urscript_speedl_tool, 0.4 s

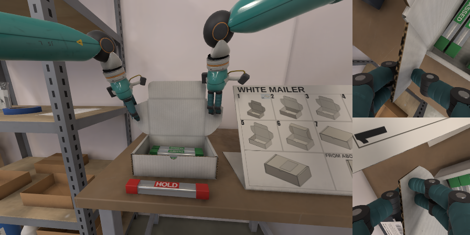R 145 61 423, 19 88 44, -43 48 -76, 1, tips 0 -11 145, 12 5 145, -12 11 147. L -152 91 441, 20 89 42, 42 31 -85, 0, tips 0 8 145, 12 -7 146, -12 -11 147. Base. Head -14 12. Camera 244, 0 21 98, 100 0 0

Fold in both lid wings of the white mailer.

speedl(in_tool([-0.003, 0.024, -0.013, -0.01, -0.10, 0.85]), a=5) # right
rq_move(255) # right
set_thumb([0.000, 0.003, 0.001]) # right
set_index([0.000, 0.000, 0.000]) # right
set_middle([0.000, -0.003, -0.001]) # right
speedl(in_tool([0.002, 0.032, -0.010, 0.05, 0.14, -0.71]), a=5) # left
rq_move(254) # left
set_thumb([0.000, 0.000, 0.000]) # left
set_index([0.000, 0.000, 0.000]) # left
set_middle([0.000, 0.003, -0.002]) # left
set_base([0.000, 0.000, 0.000])
set_head([0.00, 0.00])
